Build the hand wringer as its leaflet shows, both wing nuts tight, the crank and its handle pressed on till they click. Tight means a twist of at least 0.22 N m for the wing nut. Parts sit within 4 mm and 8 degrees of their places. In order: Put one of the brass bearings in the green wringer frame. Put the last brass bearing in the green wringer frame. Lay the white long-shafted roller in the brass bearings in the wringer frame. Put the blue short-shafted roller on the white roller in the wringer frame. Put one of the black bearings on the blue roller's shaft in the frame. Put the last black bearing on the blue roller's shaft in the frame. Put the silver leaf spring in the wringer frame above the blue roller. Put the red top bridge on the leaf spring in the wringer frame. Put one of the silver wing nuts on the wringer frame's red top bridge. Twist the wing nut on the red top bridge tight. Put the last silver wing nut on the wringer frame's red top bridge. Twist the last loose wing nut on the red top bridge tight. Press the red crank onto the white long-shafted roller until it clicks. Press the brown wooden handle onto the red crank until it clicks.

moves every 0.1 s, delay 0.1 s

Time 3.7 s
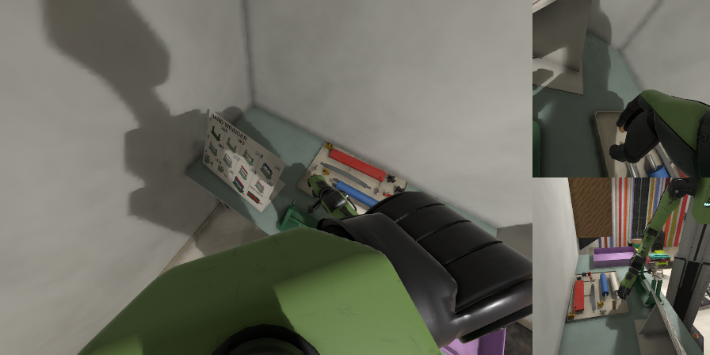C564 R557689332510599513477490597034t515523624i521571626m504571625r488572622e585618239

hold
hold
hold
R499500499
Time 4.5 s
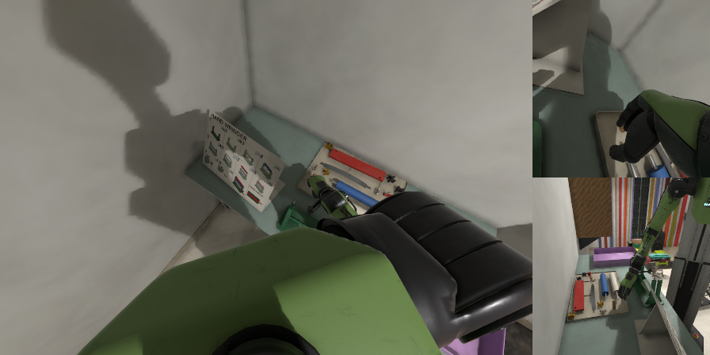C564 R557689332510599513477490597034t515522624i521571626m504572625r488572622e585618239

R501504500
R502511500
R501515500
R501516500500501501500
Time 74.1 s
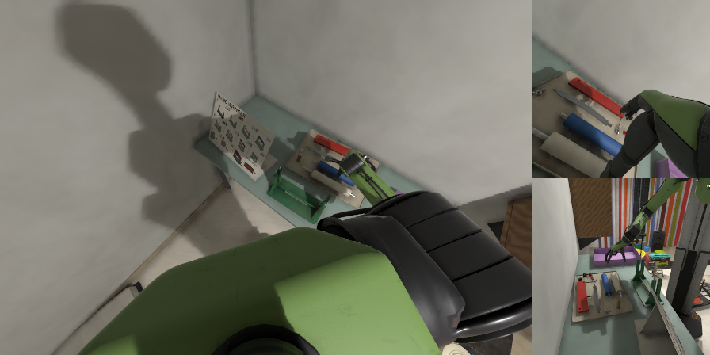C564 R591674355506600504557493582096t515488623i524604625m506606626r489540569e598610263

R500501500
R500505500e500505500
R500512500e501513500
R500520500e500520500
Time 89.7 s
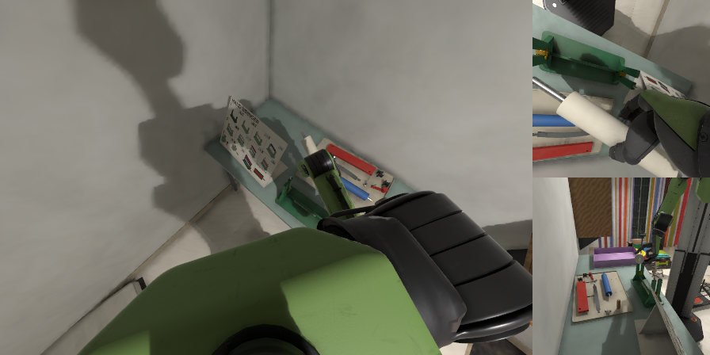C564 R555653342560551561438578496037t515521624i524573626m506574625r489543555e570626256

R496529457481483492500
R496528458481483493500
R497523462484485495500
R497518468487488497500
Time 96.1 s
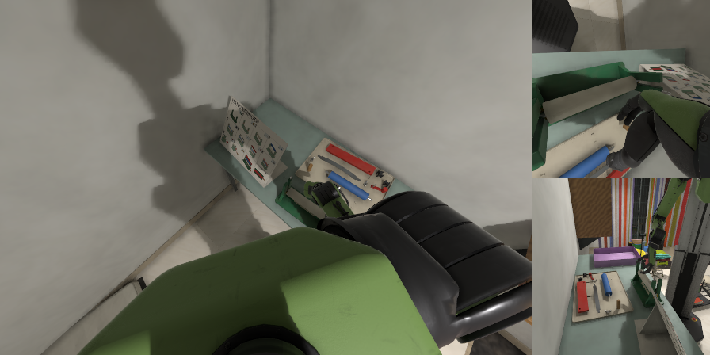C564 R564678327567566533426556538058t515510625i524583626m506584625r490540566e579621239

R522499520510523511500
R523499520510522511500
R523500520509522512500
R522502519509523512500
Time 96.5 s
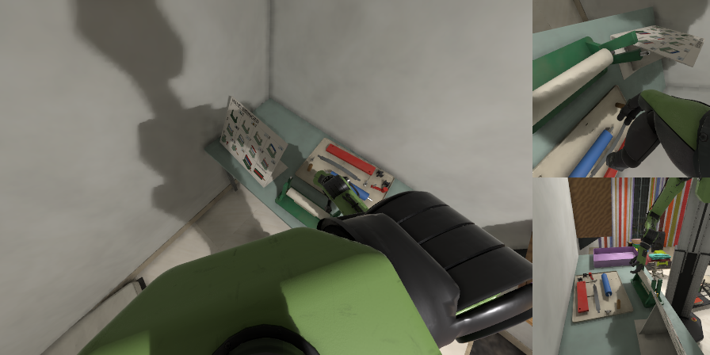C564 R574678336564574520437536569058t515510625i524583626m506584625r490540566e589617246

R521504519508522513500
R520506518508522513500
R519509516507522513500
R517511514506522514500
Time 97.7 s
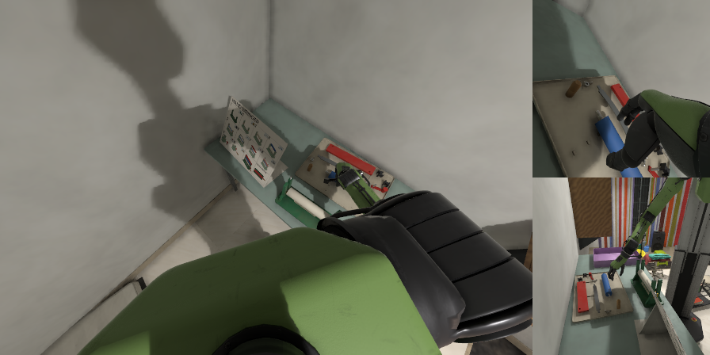C564 R592695351514599499525497597058t515510625i524583626m506584625r490540566e591616261

R506513503504516510500
R503505501502507504500
hold
R500499500500500500500
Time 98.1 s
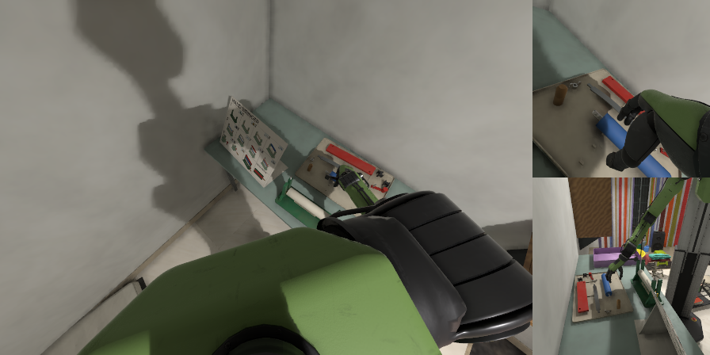C564 R593700352502600502544497590058t515510625i524583626m506584625r490540566e588617263

hold
B504500494
B514500479
B527499462
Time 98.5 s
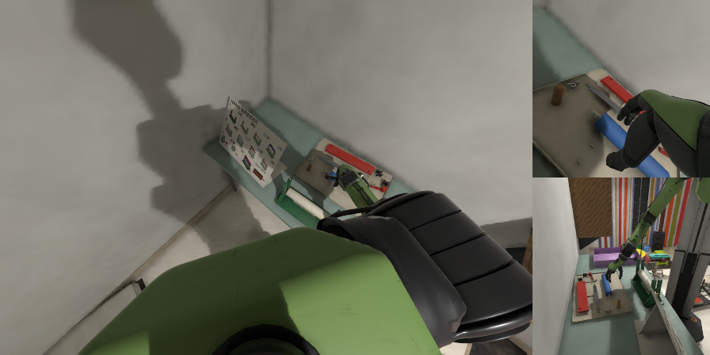C564 R593700352502600502544497590058t515510625i524583626m506584625r490540566e588617264

R500501502 B536499451
B540498448
R500501501 B537499451
B529499462
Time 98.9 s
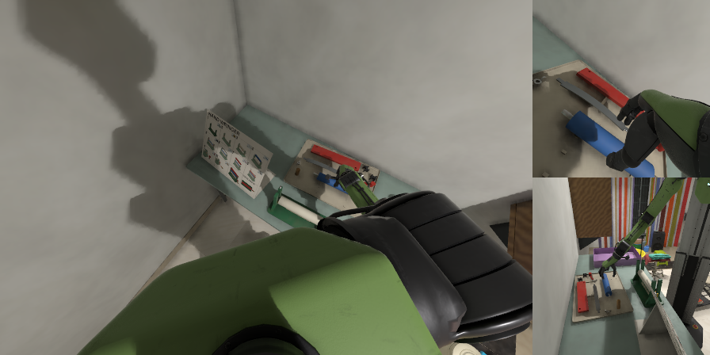C564 R593700351502600502544497590058t515510625i524583626m506584625r490540566e589617262

B516500478
R500498498
hold
hold
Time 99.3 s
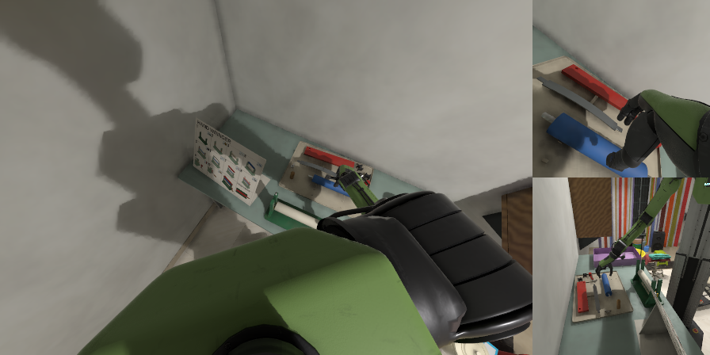C564 R593700352502600502544497590058t515510625i524583626m506584625r490540566e588617263

hold
hold
R500512500t500498500i499502500m500502500 B500500500
R500522499499499501500
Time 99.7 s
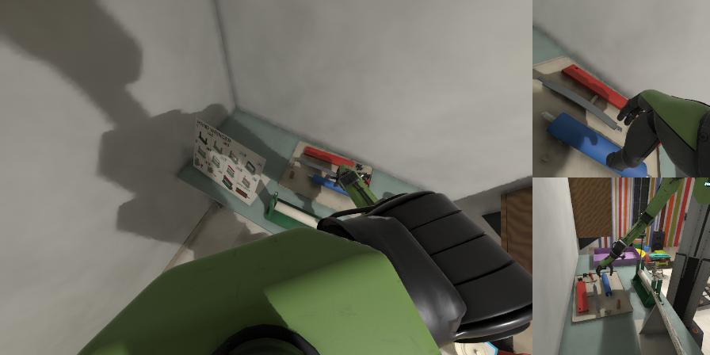C564 R593701352502600502544497590059t515510625i524584626m506584625r490540566e589617263

R499525499499499501500
R499522500499500501500
R499520500499500501500
R500517500
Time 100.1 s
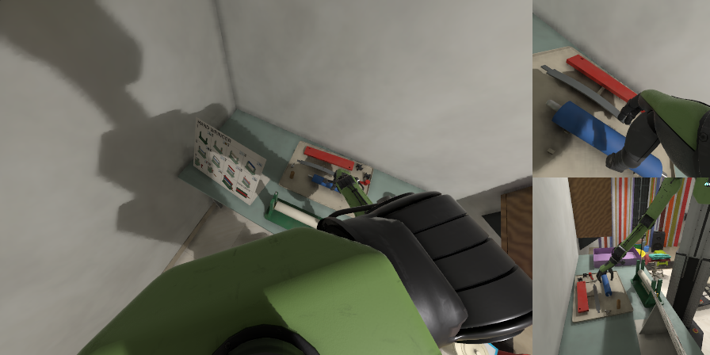C564 R593711351500600500543500590062t515509625i523585626m506585625r490540566e582620268

R500515500499500500500
R500512501499500500500
R500509500
R500506500
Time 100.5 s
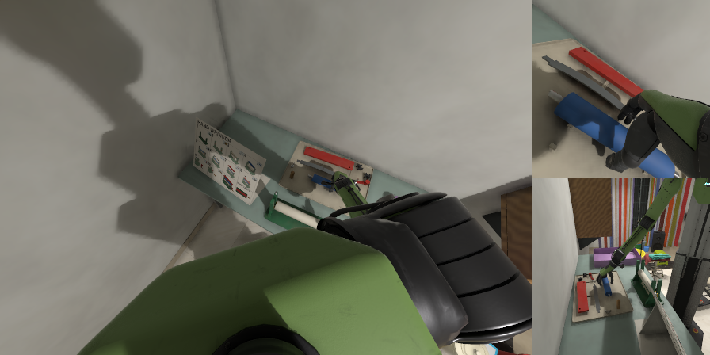C564 R592718352499600499543501590062t515509625i523585626m506585625r490540566e578622273

hold
hold
hold
Rt500505500i500496500m500495500
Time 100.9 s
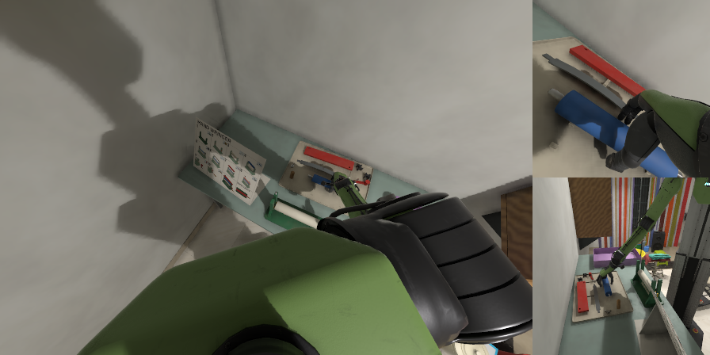C564 R592719352499600499543501591062t515509625i523585626m506585625r490540566e576622275

hold
Ri500496500m500495500
Rt500504500i500496500m500495500
Rt500504500i500495500m500495500
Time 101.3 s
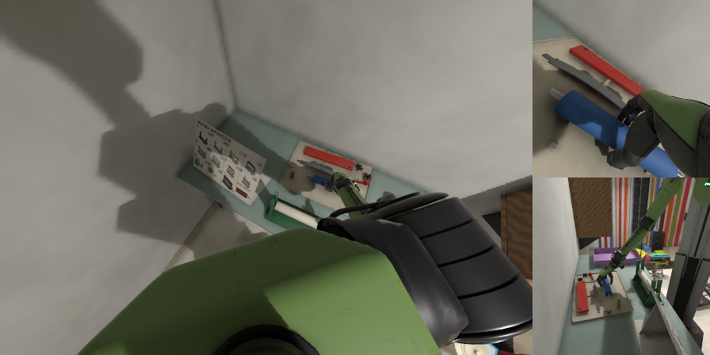C564 R593719352499600499543501590052t515513625i523581626m506580625r490540566e577622275

Rt500504500i500495500m500495500
Rt500504500i500494500m500495500
Rt500504500i500494500m500495500
Rt500504500i500494500m500501500
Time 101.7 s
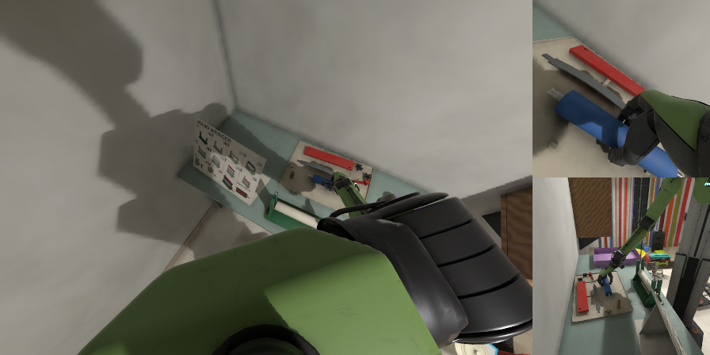C564 R593719352499600499543501591042t515518625i523575626m506574625r490540566e577622275

Rt500507499i500496499m500497499
Rt502521495i499490497m499490497r500501498
Rt503533489i498483495m499483494r500500497
Rt503535488i498481495m499482494r500500497
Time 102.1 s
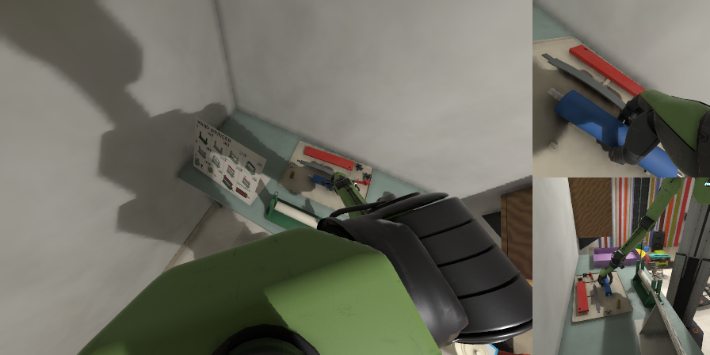C564 R593719352499600499543501590039t515520624i523573625m506573625r490540565e577622275

Rt503536488i498480495m500481494r500500497
Rr500500497
Rr500500497
Rr500500497
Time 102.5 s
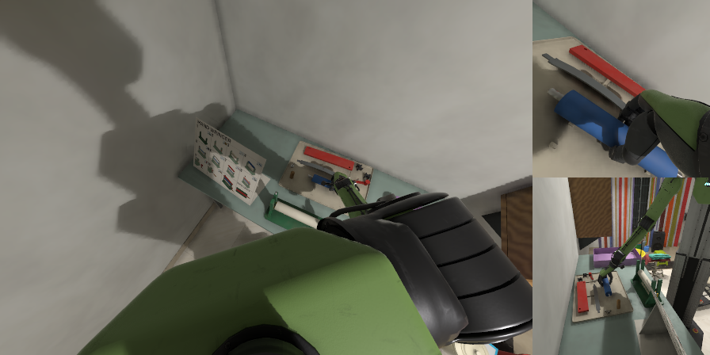C564 R593719352499600499543501590038t515520624i523573625m507573625r490540561e576622275

hold
R499500500r500501498
hold
hold
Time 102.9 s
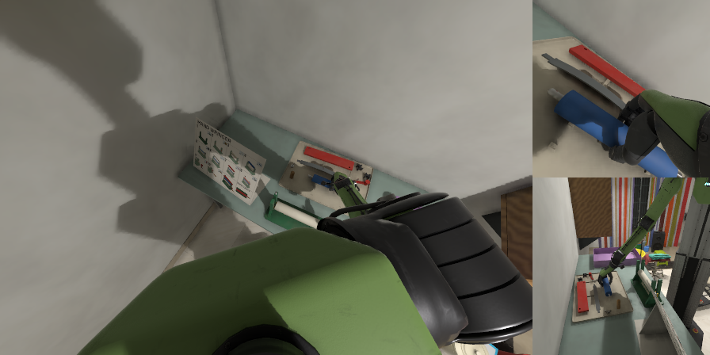C564 R593719352499600499543501590038t515520624i523572625m507573625r490541558e576622275

R499491500t504536487m499482493r500501499
R498482499
R499475500501500499500
R498471499501499499500r500501499
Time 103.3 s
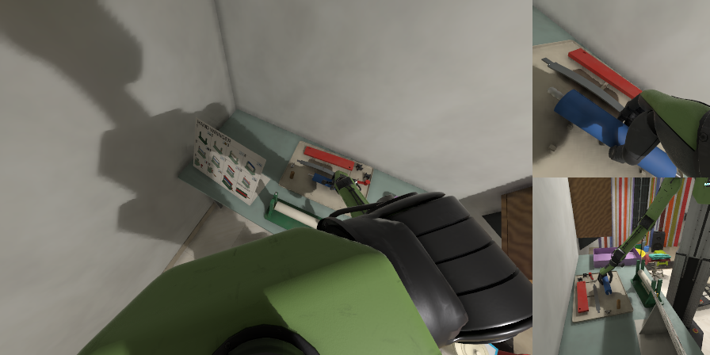C564 R592714351500600499543501590038t515520624i523573625m507573625r490542557e579621271

R493467495501498498500
R486465489499497498500
R479465482497497498500
R472466477496498499500
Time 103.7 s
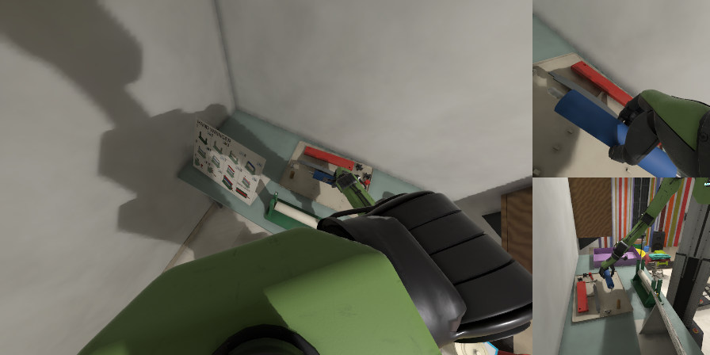C564 R589700348503600499540500592037t515520624i523573626m507573625r490543556e587618262

R470467475496499500500
R469468475495501500500
R469469475495502501500
R469469475495503502500
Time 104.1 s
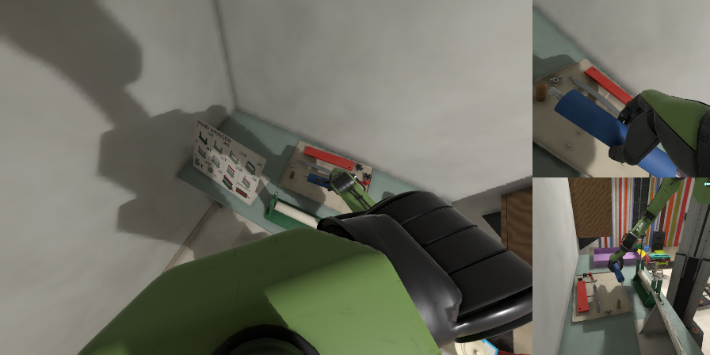C564 R577686337504600492540506591037t516520624i523573626m507573625r490543556e592615253

R469469474495504502500
R469469474495504503500
R470468474495505503500
R470468475495506504500
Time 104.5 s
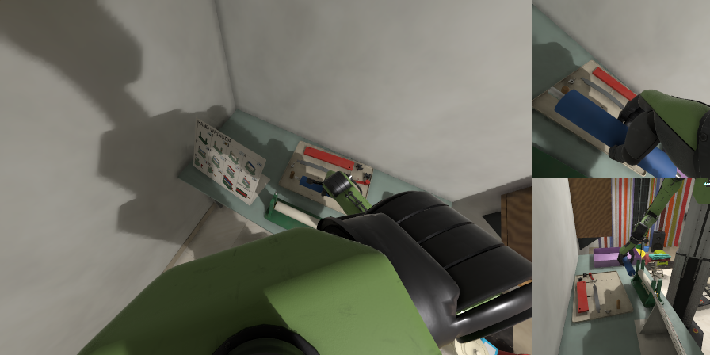C564 R565672326500599485545513588037t516520624i523573626m507573625r490543556e591615247

R470469476495507505500
R471471477495507505500
R475474479496507505500
R480479483496506505500
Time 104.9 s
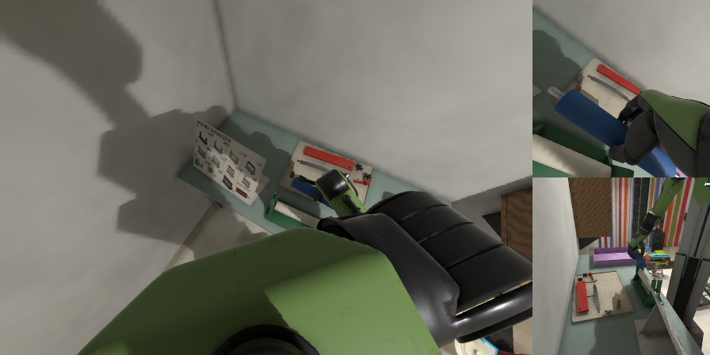C564 R553659315492597479553522582037t516520624i523573626m507573625r490543556e585618243

R487487491
R494495497
R498499500
hold
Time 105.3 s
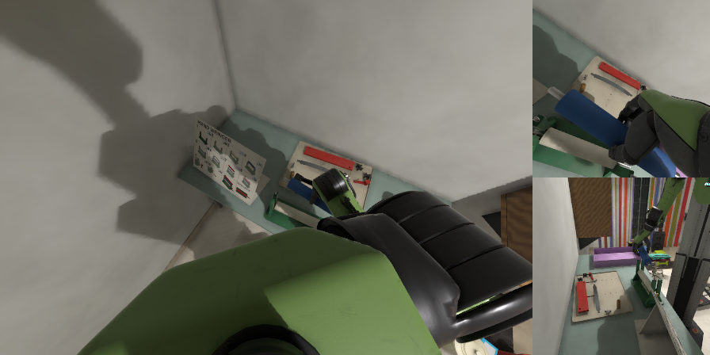C564 R549655311488597477555526579037t516520624i523573626m507573625r490543556e581621242

hold
hold
hold
R499499499
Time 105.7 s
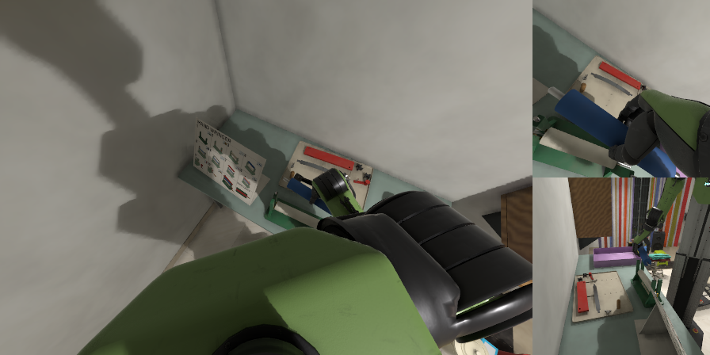C564 R549655311488596477555526579037t516520624i523573626m507573625r490543556e581621242

Rt502536488m499481493
hold
hold
B499500501
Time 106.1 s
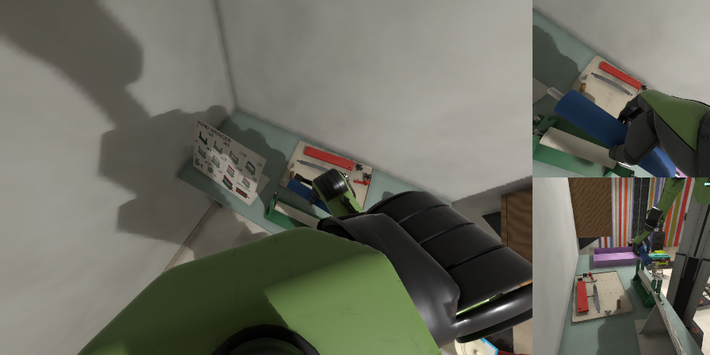C564 R549656311488596477555526579037t515520624i523573626m507573625r490543556e581621242

B494500511
B486500529
R498497499 B478499544
R498497498 B476499547
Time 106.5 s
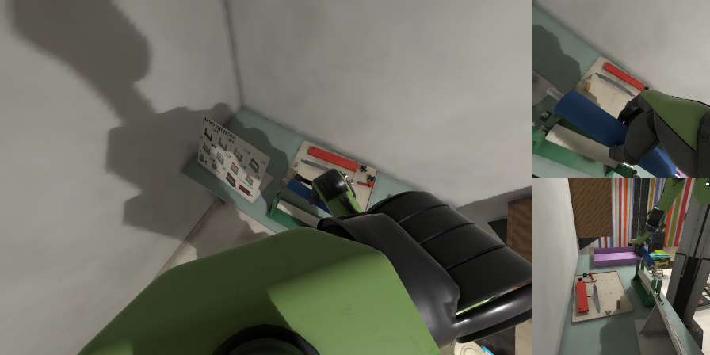C564 R549656311488596476555526579037t515520624i523573626m507573625r490543556e580621241

B480499538
R500499499500500500500 B488500522
hold
hold
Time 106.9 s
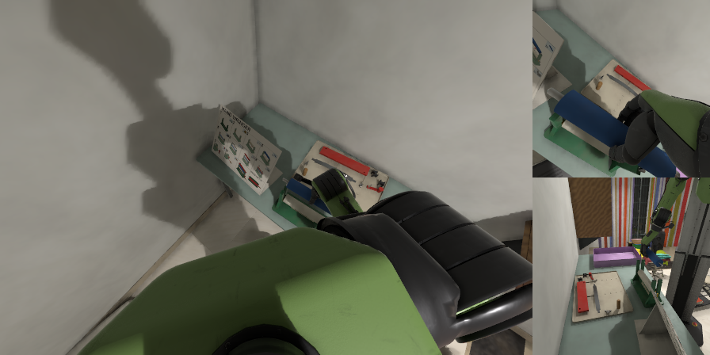C564 R549655312487596477555526579038t515520624i523573626m507573625r490543556e580621243

hold
hold
hold
hold
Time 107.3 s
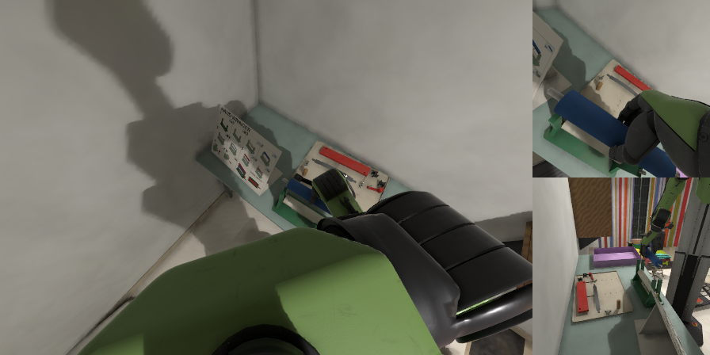C564 R549656311487596477555526579037t515520624i523573626m507573625r490543556e580621242

hold
hold
hold
R500500499
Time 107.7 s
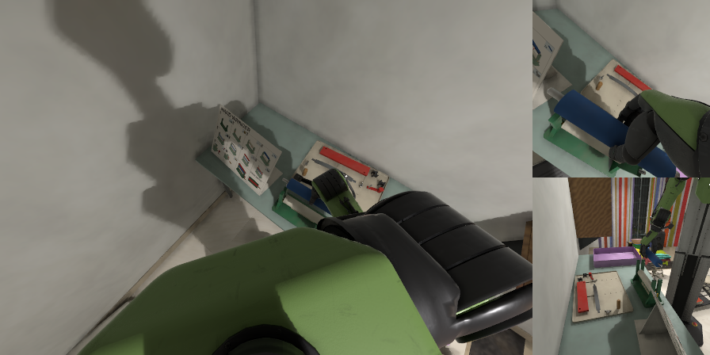C564 R549656311487596477555526579037t515520624i523573626m507573625r490543556e580621242

R501513499500500501500
R501527500499500502500
R501532501499500502500
R500528500500500502500
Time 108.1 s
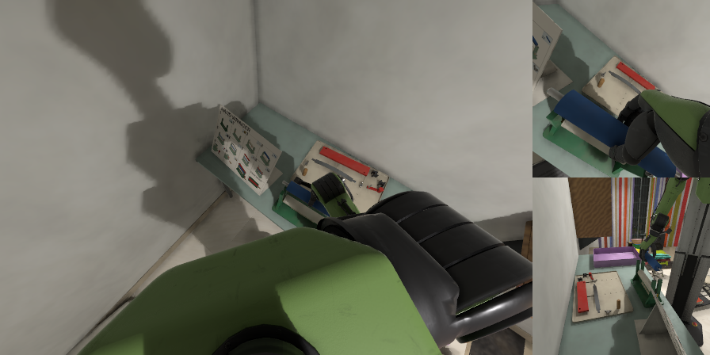C564 R549664311486596476555528579037t515520624i523573626m507573625r490543556e580621240

R500516500
hold
hold
R499498499500500500500
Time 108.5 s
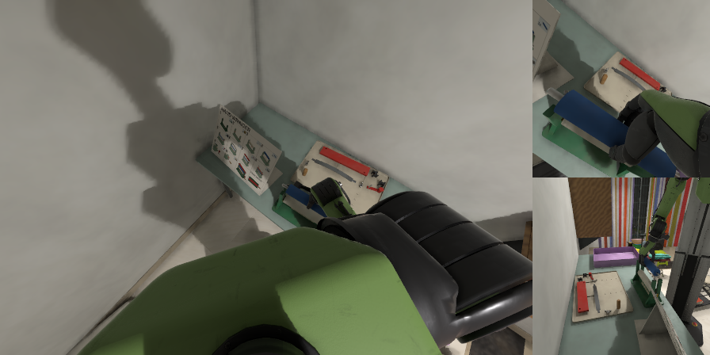C564 R549670312484596476554529579037t515520624i523573626m507573625r490543556e579621238

R499499500
R499504500499500500500
R499510500498500500500
R499512500
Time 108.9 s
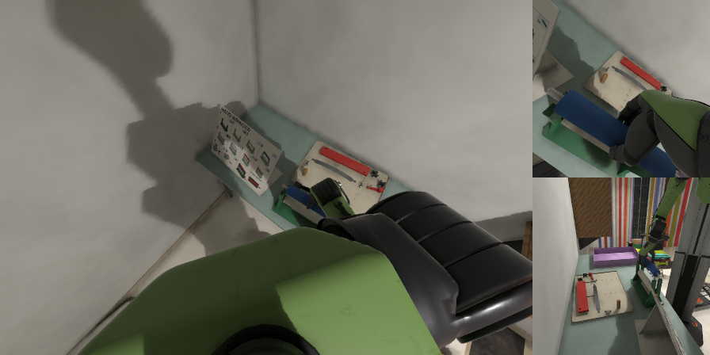C564 R549672311484595475554530579037t515520624i523573626m507573625r490543556e579621238

R499511500499500501500
R499509500t504536488i499481495
R500507500
R500507500
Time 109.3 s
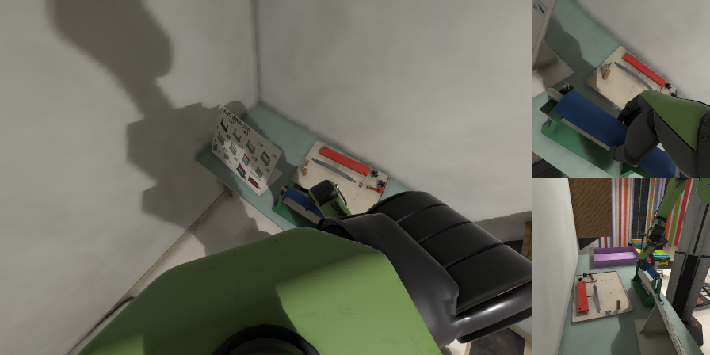C564 R549678311483595473554532578037t515520624i524573626m507573625r490543556e577622237

R499508500499500500500
R499510500
R499513500499500501500
R500516499
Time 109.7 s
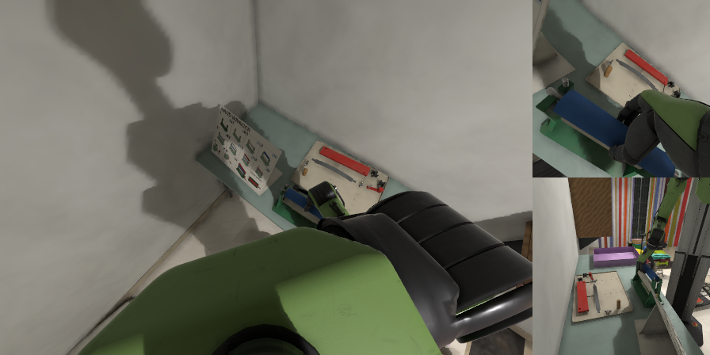C564 R549683312483594472553533578037t515520624i524573626m507573625r490543556e576622238

R500516500499500501500
R500513500
R499509500
R499505500
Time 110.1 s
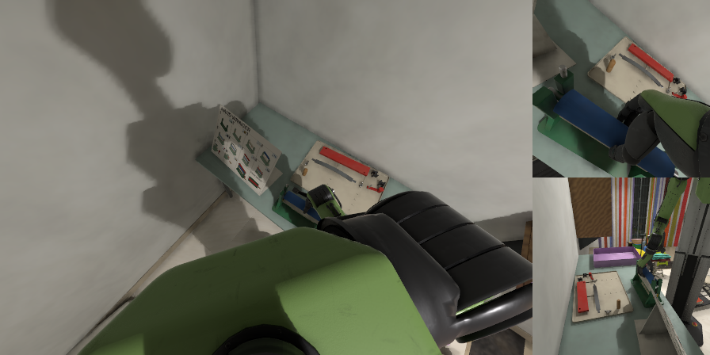C564 R549690311482594471553535577037t515520624i524573626m507573625r490543556e573623238

R500502500500500500500
hold
hold
hold
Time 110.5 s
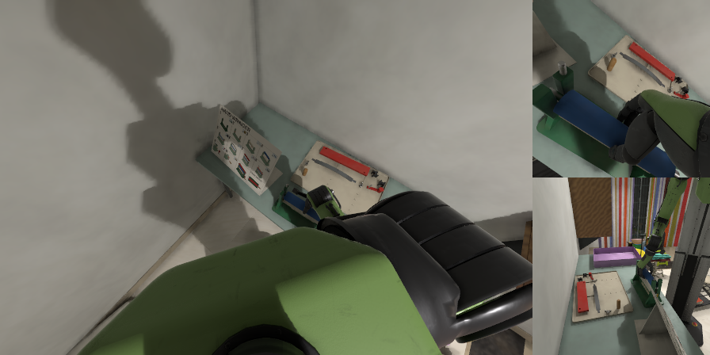C564 R549691312482594470553535577038t515520624i524573626m507573625r490543556e573623238

Rt505536487
hold
hold
hold
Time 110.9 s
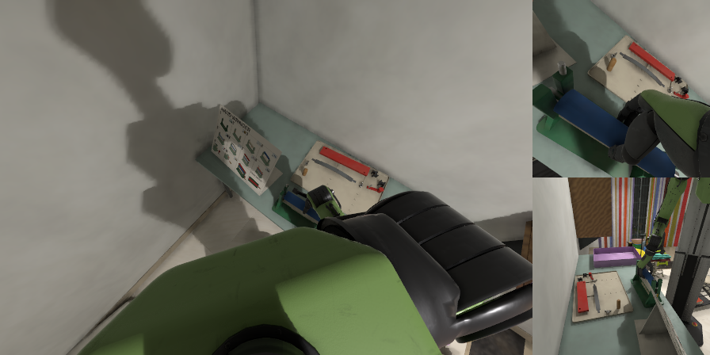C564 R549691312482594471553535577038t516520624i524573626m507573625r490543556e573623238

R500499499t502519496i499490498m499490497
Rt499500500i500499500m500499500
Rt500498500i500501500m500501500
R499498500t500498500i500503500m500503500
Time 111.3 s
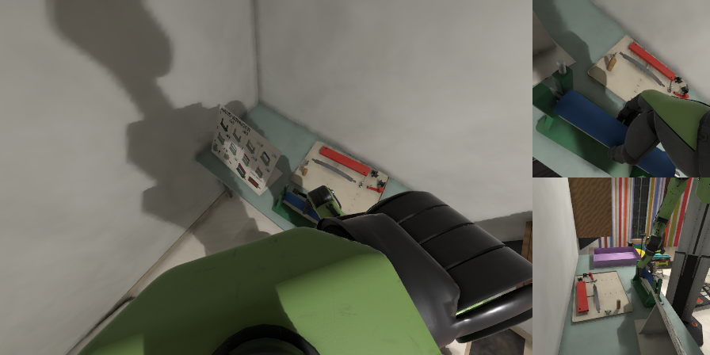C564 R550691311482594471553535577041t516518625i525574626m507574626r490543556e573623238

Rt500497500i500503500m500503500
Rt500493499i500507499m500507499r500499502
Rt500492500i499508500m499508500r500499505
Rm499505500r500499505
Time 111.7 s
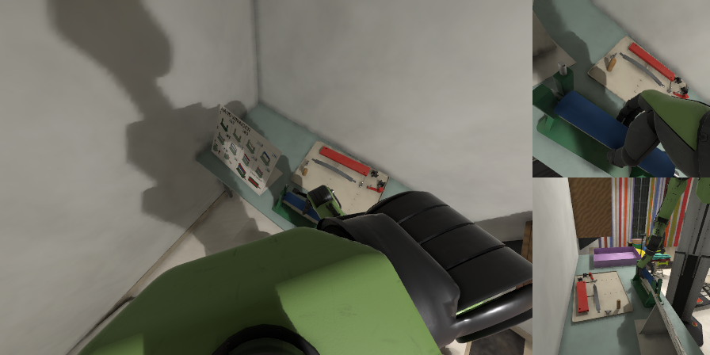C564 R549691312482594471553535577052t516513624i525580625m507580625r490542557e573623238

Rt499498500i499502500r500499506
Rr500499505
R500496500r500499504
R501489502500500499500
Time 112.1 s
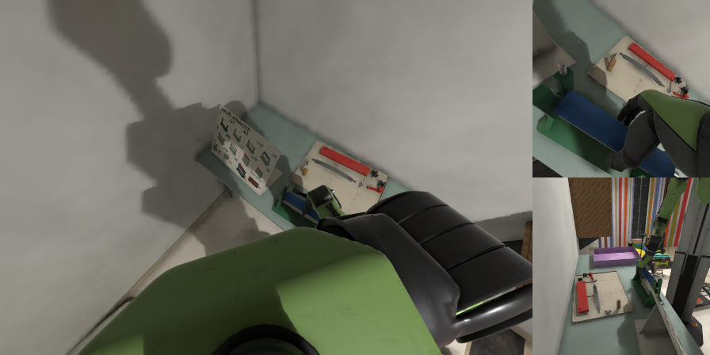C564 R549691312482594471553535577059t515510624i523583625m506583626r490541564e573623238

R502482503500500498500
R502479503501500498500
R502476503501500498500
R501471503500500497500
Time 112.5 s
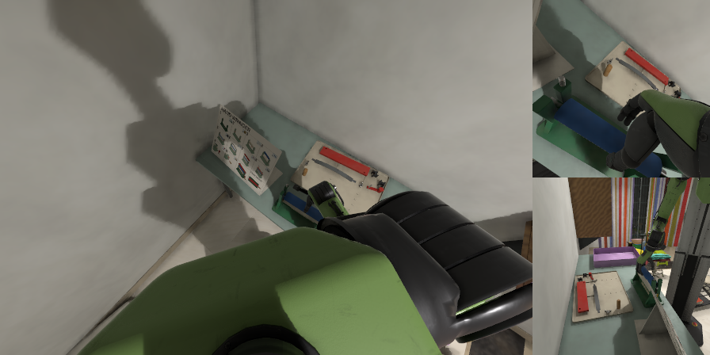C564 R550683313484595472554532578058t515510624i523583625m506583626r490540566e575623239

R500465503500500497500
R500460502501501497500
R500461500501501497500
R500466500501500497500
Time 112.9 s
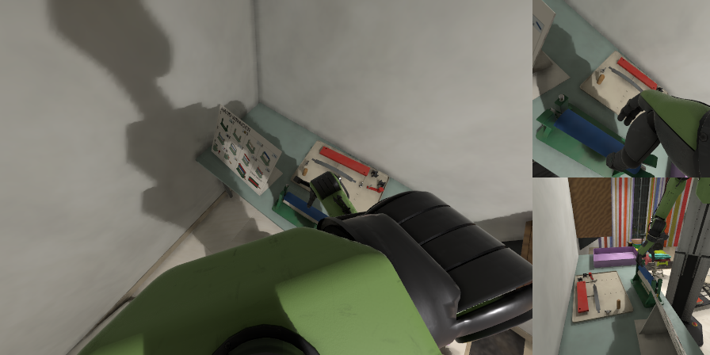C564 R551667314488596473556529578058t515510624i523583625m506583626r490540566e579622242

R499477500
R499490500
hold
hold
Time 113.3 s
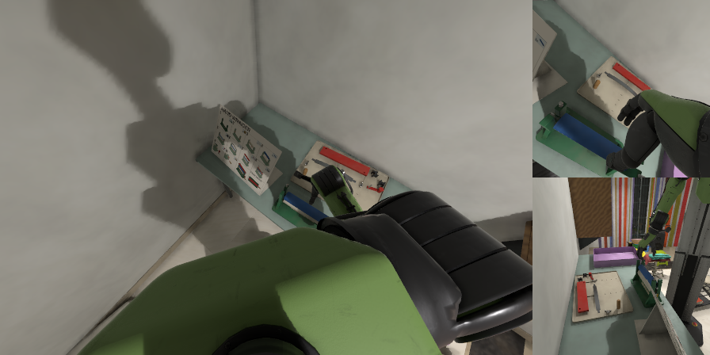C564 R551659314490596474557527578058t515510624i523583625m506583626r490540566e580622245

hold
hold
hold
hold
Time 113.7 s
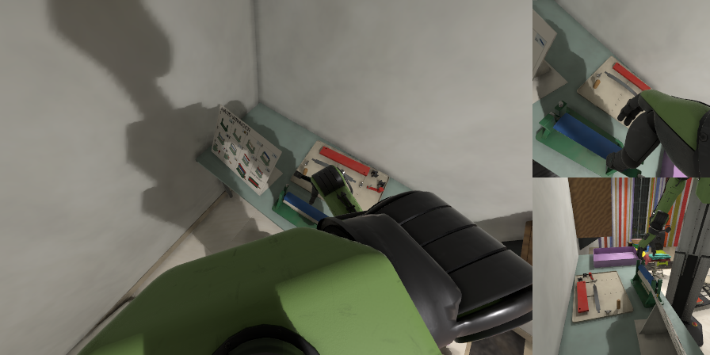C564 R551659314490596474557527578058t515510624i523583625m506583626r490540566e580622245

hold
Ri500501500m500499499
Rt500495501i498507501m499489496
Rt500487501i495515501m498470480
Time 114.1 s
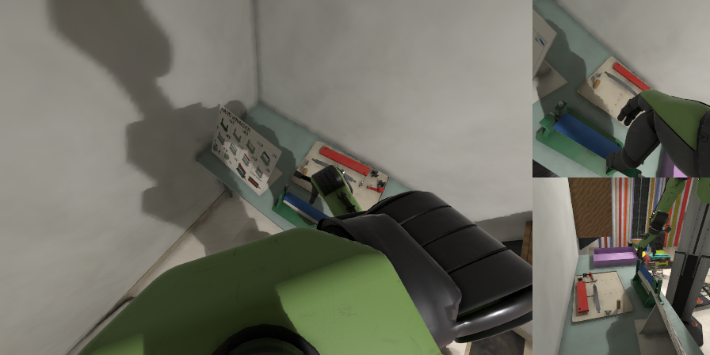C564 R551659314490596474557527578059t515510624i523584625m506582625r490540566e580622245

Rt500482499i494518498m499465463
Rt500484498i494513497m501476460
hold
Rm501497490
